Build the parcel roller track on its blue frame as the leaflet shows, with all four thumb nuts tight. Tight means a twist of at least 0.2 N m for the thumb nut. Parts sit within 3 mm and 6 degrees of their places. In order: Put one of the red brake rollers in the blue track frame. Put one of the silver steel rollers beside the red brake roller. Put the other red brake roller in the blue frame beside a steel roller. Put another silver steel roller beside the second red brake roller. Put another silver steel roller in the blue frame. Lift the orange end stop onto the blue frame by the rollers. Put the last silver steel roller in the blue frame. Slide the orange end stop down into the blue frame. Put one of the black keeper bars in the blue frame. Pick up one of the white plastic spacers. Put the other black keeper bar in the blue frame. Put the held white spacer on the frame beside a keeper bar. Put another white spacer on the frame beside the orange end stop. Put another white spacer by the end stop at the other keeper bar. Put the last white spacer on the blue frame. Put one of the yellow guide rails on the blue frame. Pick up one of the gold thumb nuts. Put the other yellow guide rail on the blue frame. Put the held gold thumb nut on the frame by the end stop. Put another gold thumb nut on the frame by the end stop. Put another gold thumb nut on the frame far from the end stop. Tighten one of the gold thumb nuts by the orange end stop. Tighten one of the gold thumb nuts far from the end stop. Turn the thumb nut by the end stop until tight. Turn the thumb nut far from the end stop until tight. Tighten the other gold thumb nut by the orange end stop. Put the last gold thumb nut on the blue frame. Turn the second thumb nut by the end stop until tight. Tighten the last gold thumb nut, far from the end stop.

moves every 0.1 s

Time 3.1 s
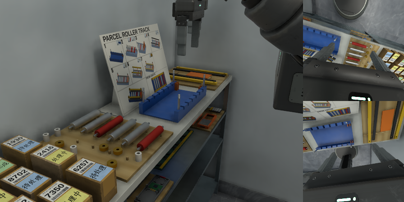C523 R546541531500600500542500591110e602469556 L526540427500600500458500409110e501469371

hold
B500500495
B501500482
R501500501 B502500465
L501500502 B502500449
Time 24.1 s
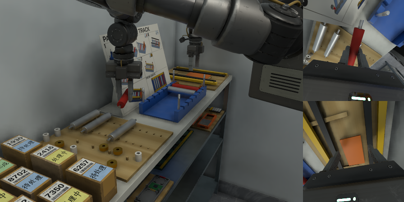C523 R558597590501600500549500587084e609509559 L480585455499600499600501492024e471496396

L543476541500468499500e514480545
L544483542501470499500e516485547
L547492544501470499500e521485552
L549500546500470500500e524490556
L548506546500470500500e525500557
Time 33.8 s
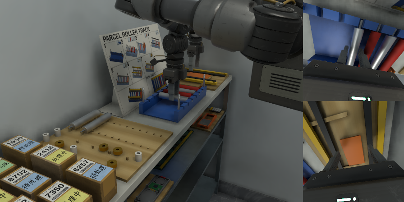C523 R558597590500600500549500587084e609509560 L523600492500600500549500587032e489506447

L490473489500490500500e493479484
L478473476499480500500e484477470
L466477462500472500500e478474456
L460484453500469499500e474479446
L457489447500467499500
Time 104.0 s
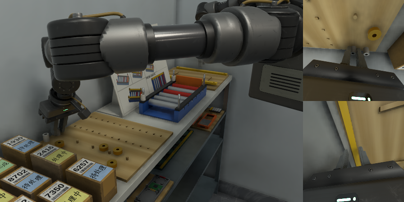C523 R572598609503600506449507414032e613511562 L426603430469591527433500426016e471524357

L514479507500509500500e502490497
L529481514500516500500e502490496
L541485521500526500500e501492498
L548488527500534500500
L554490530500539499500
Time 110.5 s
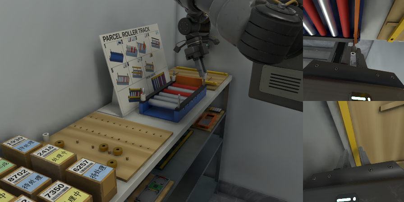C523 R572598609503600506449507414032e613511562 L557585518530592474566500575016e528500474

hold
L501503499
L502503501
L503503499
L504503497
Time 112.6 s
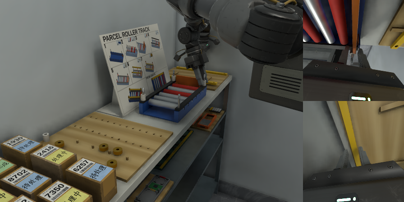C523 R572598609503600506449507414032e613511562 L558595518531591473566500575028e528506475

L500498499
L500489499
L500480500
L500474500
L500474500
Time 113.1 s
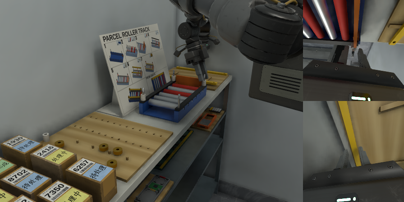C523 R572598609503600506449507414032e613511562 L558588517531591473566500575028e528502474

L499477499500499500500
L496482496500496500505
L486487488500488500500
L473490480500478500500
L460492472500470500500
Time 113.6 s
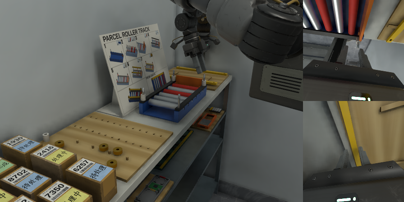C523 R572598609503600506449507414032e613511562 L553580514534592478554500584033e516497467

L453494466500468499497
L452496465500467499500
L455498467499468500500
L455500469499466500500e449512438
L453501469499463500500e455512434
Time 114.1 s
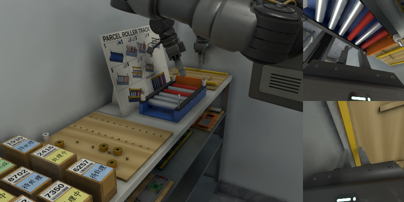C523 R572597609503600506449507414032e613511562 L531578498540592499502500600030e484503440

L449502465500461500500e458513426
L447501461500461499500e465513423
L446501460500461500500
L446503462500461500500
L446504462500461500500
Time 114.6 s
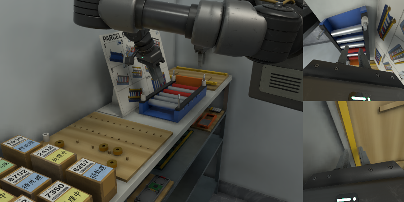C523 R572597608503600506449507414032e613511562 L505579480532591525441499580030e469509404

L444505460500461500500
L442506459500461500500e498508433
L441509459499461500500
L440512459499461500500
L441514460500461500500
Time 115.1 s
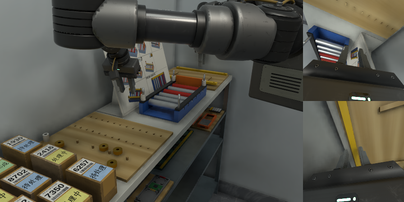C523 R572597608503600506449507414032e613511562 L477583461511591539404500527030e468515373

L442515459500461500500
L444514459500462500500
L444514461500463500500e508507470
L444514462500463501500e508504477
L445513462500463501500
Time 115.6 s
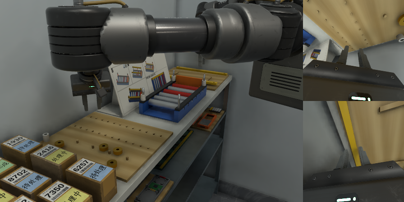C523 R572597609503600506449507414032e613511562 L450590442486591539406501465030e472519356

L447512459499462501500
L451509460500463500500
L456509462500465500500
L466507471500474501500
L476504481499482501500
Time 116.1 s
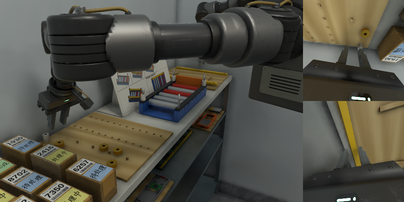C523 R572597608503600506449507414032e613511562 L427595423468591525441501419030e474522351

L487502491
L496500498500497500500
hold
hold
hold
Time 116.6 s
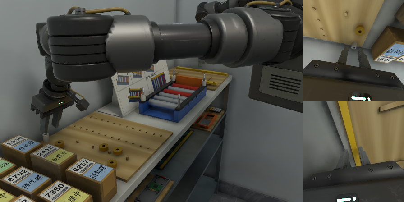C523 R572597609503600506449507414032e613511562 L424596421466591522448501415030e473522351

L495508502
L490515504499500500500
L489521504e495503512
L491520504
L494514503
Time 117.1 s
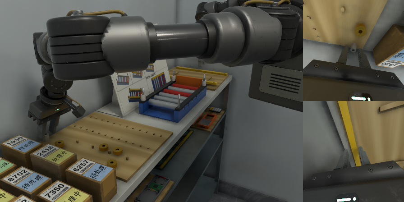C523 R572597609503600506449507414032e613511562 L420602422466592521448500415030e472523355

L498508501500500501479
L500502501
hold
hold
hold
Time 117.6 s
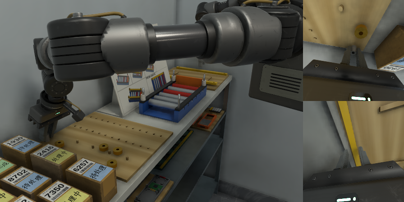C523 R572597609503600506449507414032e613511562 L420604423465591521448499415017e472524356

hold
L500498500
L502492501500501500500
L507485503500504500500
L523482508500516500500
L541484514500528500500
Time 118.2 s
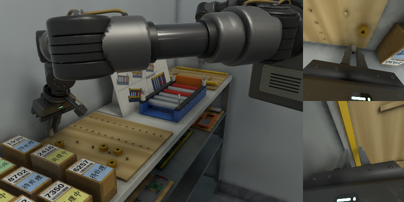C523 R572598609503600506449507414032e613511562 L425599425468591525437499422017e472523354

L552488518500536499500
L555488521500538499500
L553488523500538499500
L553488524500537499500e500493501
L559487523500535499500
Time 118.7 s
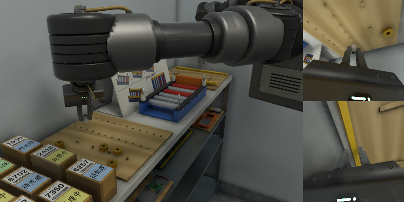C523 R572598609503600506449507414032e613511562 L451593435488591539404499473017e474521350

L565485523501534499500
L569485525500535499500
L569485527500537499500
L569486525500536499500
L568486522500534499500e490488530
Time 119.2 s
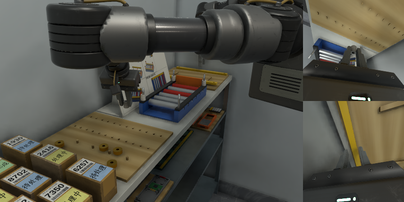C523 R572598609503600506449507414032e613511562 L483586447512591539405500530017e471518357

L564485518500534499500
L557484516500535499500
L555485516500537499500
L556487516500539499500
L555489516500538500500
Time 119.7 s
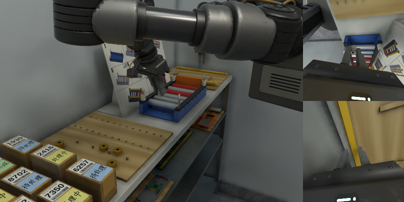C523 R572597609503600506449507414032e613511562 L511580455532591525439500579017e468512377

L552491515500535500500e501485558
L539497511500525500500
L522502505500515499500
L509504501500506499500
hold
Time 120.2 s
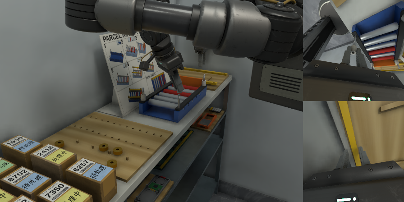C523 R572598609503600506449507414032e613511562 L524579458539591514466500594017e468509395

hold
hold
hold
hold
hold
L499500500
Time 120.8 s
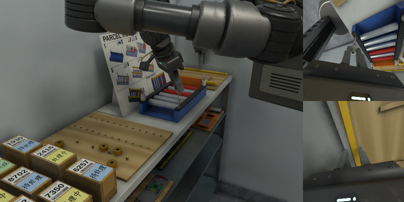C523 R572597609503600506449507414032e613511562 L524579458538591514466500594017e468509395

hold
hold
hold
L500502500
L500505500
L500505500
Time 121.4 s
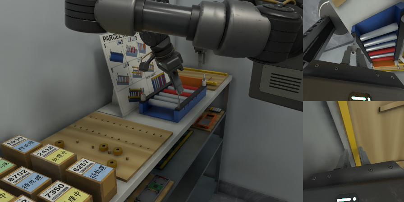C523 R572597609503600506449507414032e613511562 L524580459538591514466500594017e468509395

L501504500
L500502500
L499501500
L498500499
L500501498
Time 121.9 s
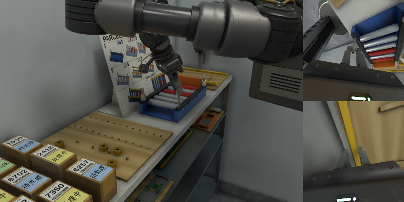C523 R572597609503600506449507414032e613511562 L524581459539591514466500594017e467510395

L500504499
L501506500
L500506500
hold
hold
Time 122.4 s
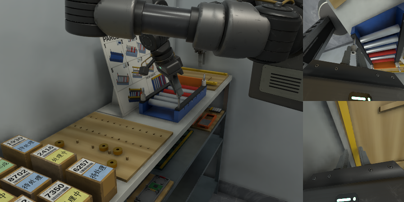C523 R572598609503600506449507414032e613511562 L524583459539591514466500594017e467511396

hold
L499503500497500499500
L499505501494500499500
L499508501
L499508501
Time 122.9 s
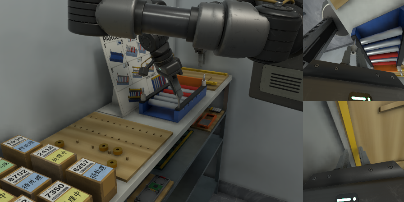C523 R572598609503600506449507414032e613511562 L524585459540591509466506594017e468512399

L499509500503500501500
L499507499506500502500
L499505499
hold
hold
hold
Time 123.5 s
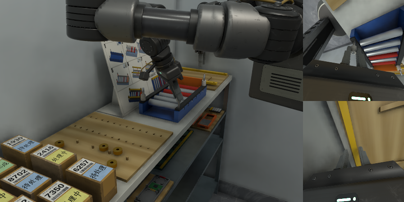C523 R572597609503600506449507414032e613511562 L524587459538591514466500594017e467514396

R498508501 L499506499
R496515502500500499500 L498513499
R496522502e487523496 L499516499
R497521502e491521497 L499514498
R500515501e497515499 L499509499
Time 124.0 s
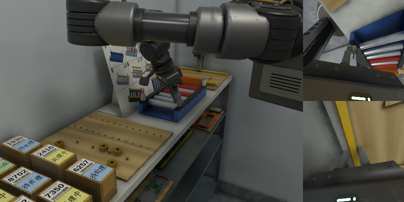C523 R571605609504600506449507414032e609518561 L524592459538591513466500594017e467518397

R500506501500500500478 L499505499500500501515
L499502499500500500511
L499500499500500500500
hold
R500498500 L500498500
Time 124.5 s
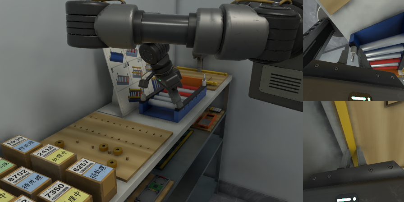C523 R571606609504600506449507414020e608520560 L524593458538591514466500594028e467519397

R500489498 L501492500
R498479493500501500500 L500483500
R490474476500505501500 L500476500
R482476458500510501500 L501474499e502480498
R474479444500515501500 L501478500500501501500
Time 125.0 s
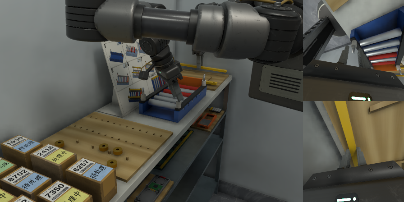C523 R568598602504600506444507418020e613512562 L524585458538592514466500594028e467513396

R472482439499517500500e497479495 L498483502500503501500
R470483437498520500500e488476489 L491488507500510505500
R469483436498523500500e482473484 L483490513500518509500
R471481437499529501500e481475483 L480493514501524512500
R472481438499535502500e481479482 L481494514503526513500e510474526
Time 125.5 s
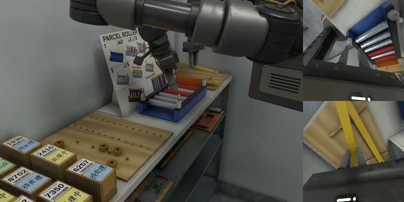C523 R553590572504600504418506443020e608501557 L519579462531595507486497599028e469505403

R470480439499540502500e478481480 L483495512505528514500e512471522
R467481440498541502500e473481475 L483495511505528514500e512473520
R463482442499540502500e469486472 L482494513506528514500e511477517
R460485442499538502500e467489468 L480493515506526513500e512475513
R456490441500533501500e462496463 L481493516506523511500e510479508
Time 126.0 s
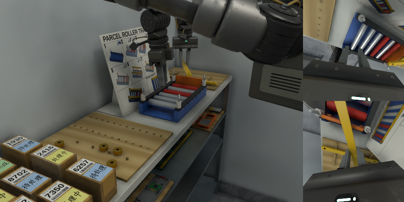C523 R537581544502600500400502505020e595493545 L510577469511599506533491594028e475492412

R456494440500528501500e460498457 L484495513505517508500e506487504
R457496441500522501500e461500454 L491497507503510504500
R459497443500518501500e464503453 L496499503
R460497445500515501500e465508450
R462498449500513501500e468510448
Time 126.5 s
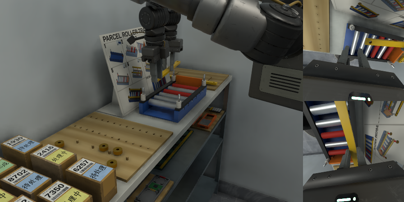C523 R517579515501600500409501541020e576494522 L506575472506599509549490587028e476489413

R472501463500509501500
R483505479
R494505493
R499502499500501500500
hold
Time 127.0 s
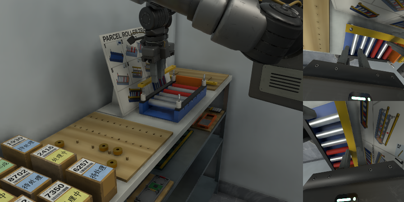C523 R509580505500600500413500549020e570498511 L506575472506599509549490587028e476489413

R500499500500500500500
hold
hold
R503502503
R505503504500500501500
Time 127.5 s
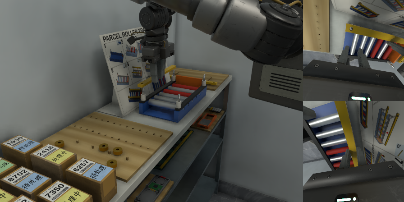C523 R509581505500600500413500549020e570498511 L506575472506599509549490587028e476489413

R504504503
R502504502
R501504501
R501504501
R501508500
